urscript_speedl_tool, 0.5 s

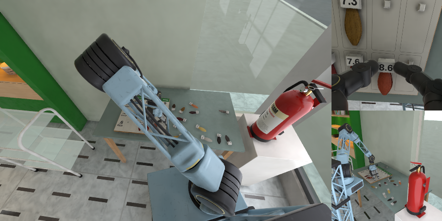R -77 854 581, 0 100 0, 100 0 -9, 22, tips 0 -25 175, 30 97 176, 0 20 178, -30 95 176. Camera 916, 0 78 62, 100 0 0

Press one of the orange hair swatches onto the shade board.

speedl(in_tool([-0.007, -0.011, 0.008, 0.00, 0.00, 0.03]), a=5)
rq_move(242)
set_thumb([0.000, 0.000, 0.000])
set_index([0.000, 0.000, 0.000])
set_middle([0.000, 0.000, 0.000])
set_ring([0.000, 0.000, 0.000])
